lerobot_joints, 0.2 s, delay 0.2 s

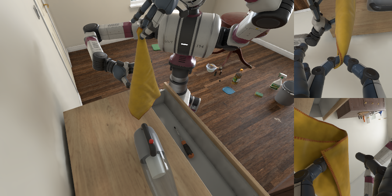R joints 77 74 102 118 -20 -42 -160, 458 -141 380, 11 98 -17, -98 14 17, 52, tips 0 -36 145, 23 103 129, 0 34 147, -23 103 129. L joints 132 9 97 73 118 78 102, 498 -119 619, 29 -50 -82, 87 50 0, 0, tips 0 9 146, 23 -78 145, 0 -6 148, -23 -83 144. Torso joints 241. Camera 962 45 826, -65 -21 -73, -31 95 0
{"right_j1.pos": 76.8, "right_j2.pos": 74.2, "right_j3.pos": 102.2, "right_j4.pos": 117.7, "right_j5.pos": -19.6, "right_j6.pos": -41.5, "right_j7.pos": -159.9, "right_grip.pos": 42, "right_thumb_x.pos": 0.0, "right_thumb_y.pos": -35.9, "right_thumb_z.pos": 144.8, "right_index_x.pos": 23.0, "right_index_y.pos": 102.6, "right_index_z.pos": 129.2, "right_middle_x.pos": 0.0, "right_middle_y.pos": 34.1, "right_middle_z.pos": 146.6, "right_ring_x.pos": -23.0, "right_ring_y.pos": 102.9, "right_ring_z.pos": 128.9, "left_j1.pos": 132.1, "left_j2.pos": 9.0, "left_j3.pos": 96.9, "left_j4.pos": 72.5, "left_j5.pos": 118.2, "left_j6.pos": 77.7, "left_j7.pos": 102.5, "left_grip.pos": 0, "left_thumb_x.pos": 0.0, "left_thumb_y.pos": 8.7, "left_thumb_z.pos": 146.1, "left_index_x.pos": 23.0, "left_index_y.pos": -78.0, "left_index_z.pos": 144.9, "left_middle_x.pos": 0.0, "left_middle_y.pos": -5.7, "left_middle_z.pos": 147.7, "left_ring_x.pos": -23.0, "left_ring_y.pos": -83.0, "left_ring_z.pos": 143.7, "t1.pos": 241.1}

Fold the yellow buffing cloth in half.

{"right_j1.pos": 76.9, "right_j2.pos": 73.8, "right_j3.pos": 102.2, "right_j4.pos": 116.6, "right_j5.pos": -19.5, "right_j6.pos": -42.2, "right_j7.pos": -160.1, "right_grip.pos": 29, "right_thumb_x.pos": 0.0, "right_thumb_y.pos": -27.7, "right_thumb_z.pos": 144.8, "right_index_x.pos": 23.0, "right_index_y.pos": 102.9, "right_index_z.pos": 129.0, "right_middle_x.pos": 0.0, "right_middle_y.pos": 25.7, "right_middle_z.pos": 146.6, "right_ring_x.pos": -23.0, "right_ring_y.pos": 103.0, "right_ring_z.pos": 129.1, "left_j1.pos": 132.2, "left_j2.pos": 9.0, "left_j3.pos": 96.9, "left_j4.pos": 72.5, "left_j5.pos": 118.2, "left_j6.pos": 77.7, "left_j7.pos": 102.5, "left_grip.pos": 0, "left_thumb_x.pos": 0.0, "left_thumb_y.pos": -21.7, "left_thumb_z.pos": 127.4, "left_index_x.pos": 23.0, "left_index_y.pos": -77.7, "left_index_z.pos": 145.0, "left_middle_x.pos": 0.0, "left_middle_y.pos": 36.6, "left_middle_z.pos": 115.5, "left_ring_x.pos": -23.0, "left_ring_y.pos": -88.2, "left_ring_z.pos": 139.8, "t1.pos": 241.1}
